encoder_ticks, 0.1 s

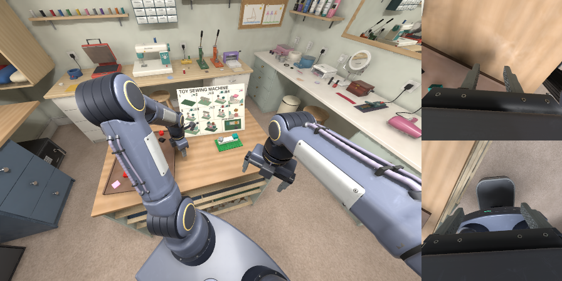R joints -78 24 -36 99 -1 75 43, 307 29 263, 0 0 -100, 0 -100 0, 110. L joints 24 13 -13 113 -18 44 -46, 325 434 81, 0 -1 -100, -36 -93 0, 45. Torso joints 530. Base. Camera 36 46 691, 54 37 -75, 57 -82 0
1156,2323,1640,3176,2041,2902,2543,110,2326,2191,1896,3336,1838,2545,1523,45,530,0,0,2048

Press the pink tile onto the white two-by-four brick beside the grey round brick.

1156,2323,1640,3176,2041,2901,2543,110,2388,2150,1864,3370,1850,2527,1456,45,530,0,0,2048
